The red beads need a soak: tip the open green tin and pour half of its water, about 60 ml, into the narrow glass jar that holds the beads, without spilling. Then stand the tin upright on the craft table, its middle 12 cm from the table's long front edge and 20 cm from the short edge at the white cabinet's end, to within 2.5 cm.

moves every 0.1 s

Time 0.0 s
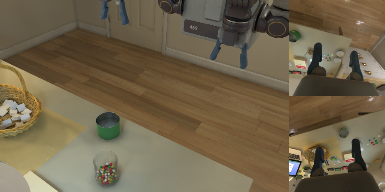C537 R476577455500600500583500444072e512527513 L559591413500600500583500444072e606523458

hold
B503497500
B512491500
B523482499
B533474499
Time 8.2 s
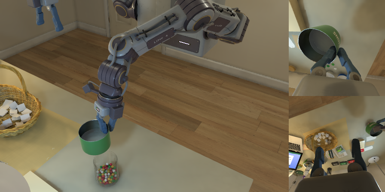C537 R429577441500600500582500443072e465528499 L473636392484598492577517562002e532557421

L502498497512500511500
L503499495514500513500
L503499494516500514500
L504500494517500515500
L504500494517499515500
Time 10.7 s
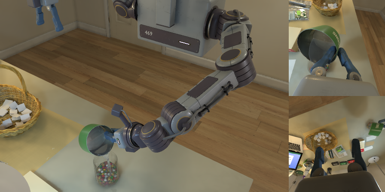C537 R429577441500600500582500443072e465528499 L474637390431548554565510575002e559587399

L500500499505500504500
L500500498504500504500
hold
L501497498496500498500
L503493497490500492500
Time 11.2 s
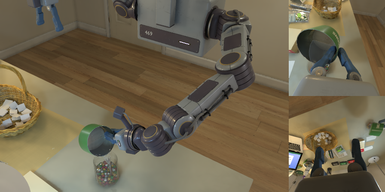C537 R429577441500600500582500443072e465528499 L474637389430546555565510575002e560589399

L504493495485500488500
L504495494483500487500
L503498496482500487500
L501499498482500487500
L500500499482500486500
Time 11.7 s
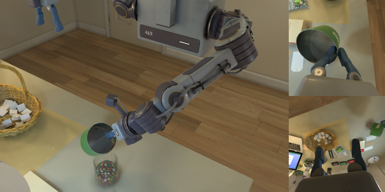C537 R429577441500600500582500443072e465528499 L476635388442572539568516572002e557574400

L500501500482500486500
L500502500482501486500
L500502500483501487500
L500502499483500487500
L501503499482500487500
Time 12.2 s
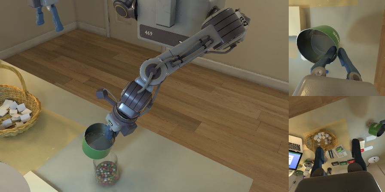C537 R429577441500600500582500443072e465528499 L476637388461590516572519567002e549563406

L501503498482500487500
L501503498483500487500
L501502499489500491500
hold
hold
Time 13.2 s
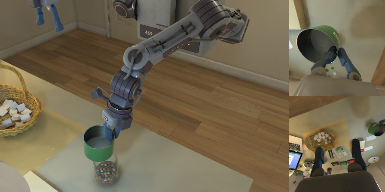C537 R429577441500600500582500443072e465528499 L476638387474597499575520563002e540558413

L516499499499500500500
L528498498498500498500
L539499498498500496500
L548500498497500494500
L556502497497500492500
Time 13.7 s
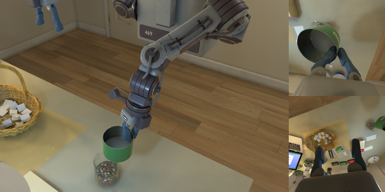C537 R429577441500600500582500443072e465528499 L492638386479598495576519563002e549553411

L559504497497501492500
L560506497497501494500
L559509498498500496500
L558513498
L555521498
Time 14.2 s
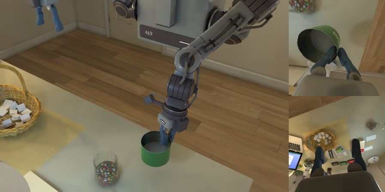C537 R429577441500600500582500443072e465528499 L519642385486599492577516562002e566547410

L551529498
L539536499
L527539500
L515535500
L507527500
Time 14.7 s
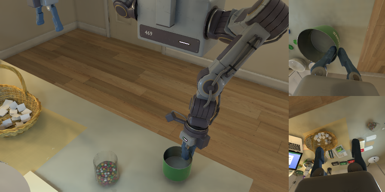C537 R429577441500600500582500443072e465528499 L533658385487599493577515562002e574555405

L502518499
L500511499
hold
L500502500
hold
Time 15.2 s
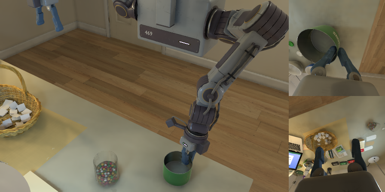C537 R429577441500600500582500443072e465528499 L534663385487599492577515562002e573559403

hold
L500501500500500500514
hold
hold
hold
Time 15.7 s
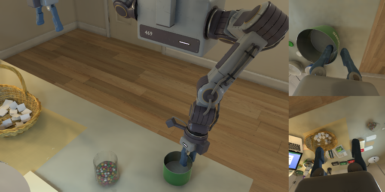C537 R429577441500600500582500443072e465528499 L534663385487599492577515562020e573559403

L500499500500500500508
L500491500
L500479500500500500526
L501464501
L503451502500500500540
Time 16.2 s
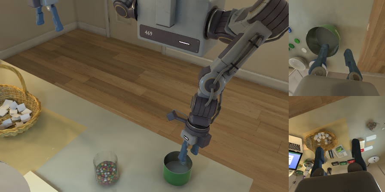C537 R429577441500600500582500443072e465528499 L534654385486599492577516562044e575554405

L508446507
L514447511501500499500
L517457513
L515470512
L510484508
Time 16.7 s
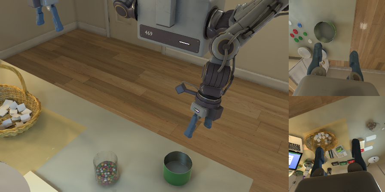C537 R429577441500600500582500443072e465528499 L540634390486599492577515562072e587541416

L505493504
hold
hold
hold
hold
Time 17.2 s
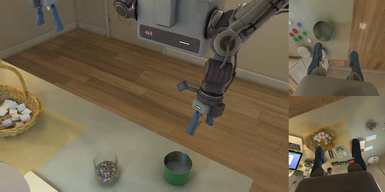C537 R429577441500600500582500443072e465528499 L540633391487599493577515562072e588540417

hold
hold
hold
hold
hold
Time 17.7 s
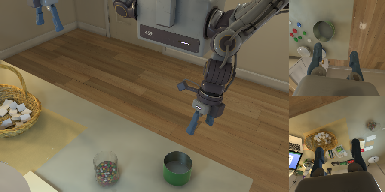C537 R429577441500600500582500443072e465528499 L540633391487599493577515562072e588540417

hold
hold
hold
hold
hold
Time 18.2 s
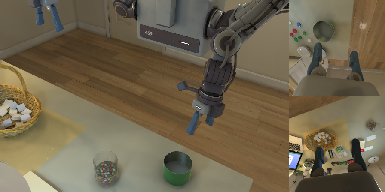C537 R429577441500600500582500443072e465528499 L540633391487599493577515562072e588540417

done
